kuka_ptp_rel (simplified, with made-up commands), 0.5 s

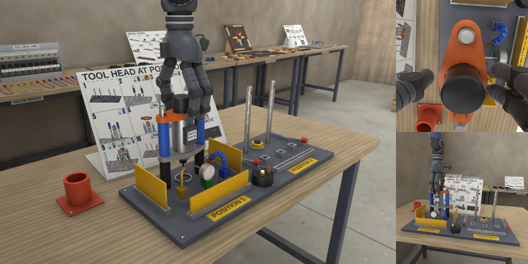R joints 111 19 -116 97 -69 17 -24, 791 -29 1005, 1 0 -100, -98 -19 0, 71, tips 0 -47 177, 15 46 178, -15 46 178. Torso joints 713. Base. Camera 180 291 1213, 80 -48 -36, -51 -86 0

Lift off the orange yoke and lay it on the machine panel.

PTP_REL {A1 -0.10, A2 -0.01, A3 -0.05, A4 -0.10, A5 0.05, A6 -0.04, A7 -0.09}
GRIP(39.8)
SET_thumb({thumb_x 0.0, thumb_y 22.2, thumb_z -3.5})
SET_index({index_x 0.0, index_y -17.5, index_z -1.7})
SET_middle({middle_x 0.0, middle_y -17.4, middle_z -1.7})
